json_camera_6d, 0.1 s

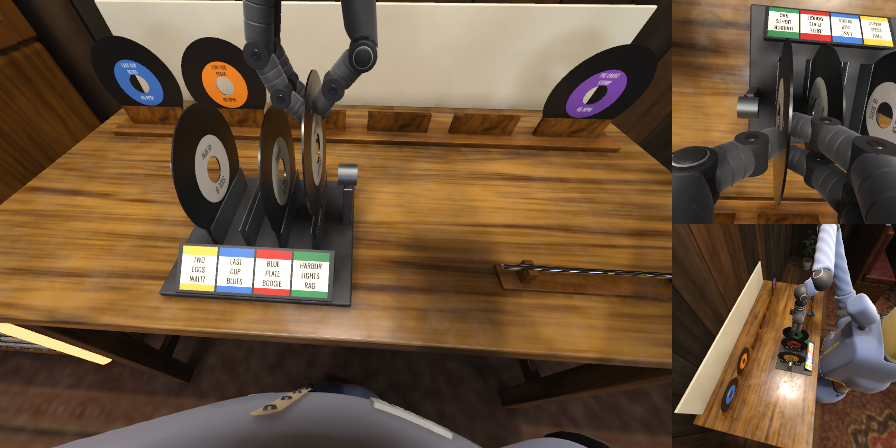R -26 -139 281, -5 64 77, -100 -7 0, 0, tips 0 -10 176, 15 9 178, -15 8 178. Base. Head 8 50. Camera 1116, 0 -64 -77
{"arm": {"position": [-0.026, -0.139, 0.281], "rotation": [-0.055, 0.763, -0.644, -0.997, -0.073, -0.001], "gripper": 0.000, "thumb": [0.000, -0.010, 0.176], "index": [0.015, 0.009, 0.178], "middle": [-0.015, 0.008, 0.178]}, "base": [0.000, 0.000, 0.000], "head": [0.141, 0.871]}

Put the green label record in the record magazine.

{"arm": {"position": [-0.026, -0.130, 0.292], "rotation": [-0.055, 0.763, -0.644, -0.997, -0.072, -0.001], "gripper": 0.000, "thumb": [0.000, 0.002, 0.170], "index": [0.015, -0.002, 0.173], "middle": [-0.015, -0.004, 0.173]}, "base": [0.000, 0.000, 0.000], "head": [0.141, 0.870]}
